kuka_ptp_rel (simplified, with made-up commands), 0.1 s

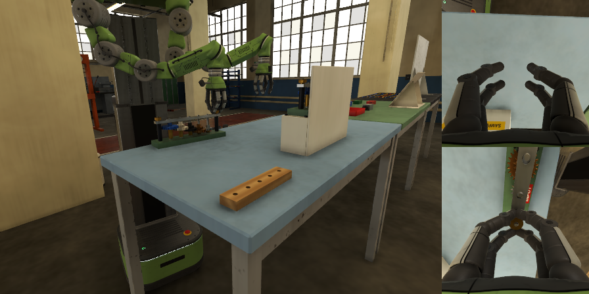R joints -59 18 35 57 124 142 -11, 343 239 982, 0 0 -100, -97 -25 0, 0, tips 19 -3 147, 18 7 146, -18 6 146, -18 -5 146. L joints 65 -13 82 45 118 151 -22, 263 585 1044, 1 0 -100, -26 97 0, 38, tips 18 27 147, 18 -27 146, -18 -27 147, -18 27 147. Torso joints 809. Base. Camera 1320 -308 1118, -83 48 -27, 51 86 -3

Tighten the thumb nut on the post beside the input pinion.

R: PTP_REL {A1 -0.05, A2 0.62, A3 -1.37, A4 1.02, A5 -0.49, A6 0.62, A7 7.49}
